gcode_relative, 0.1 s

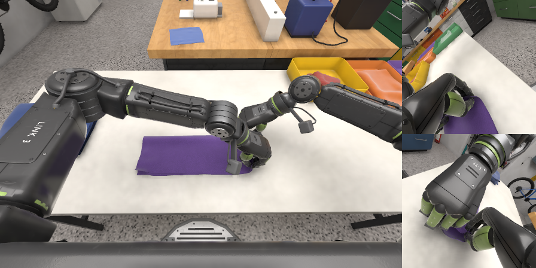R 413 -155 31, 0 1 -100, -1 100 1, 0, tips 15 44 121, 21 58 125, 4 56 124, -12 53 121, -28 55 109. L 316 -151 31, 0 0 -100, -1 100 0, 0, tips 16 -44 122, 21 -56 125, 4 -56 124, -13 -53 122, -28 -54 109. Base. Head 0 55. Camera 95 -2 510, 57 0 -82, 0 -100 0

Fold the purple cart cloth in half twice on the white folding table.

T1 G91 G1 X0.0 Y0.6 Z3.5
T2 G91 G1 X-0.2 Y0.1 Z3.9 A-0.3 B0.0 C0.0 S0.0
T2 M100 (middle) -0.4 1.0 0.3
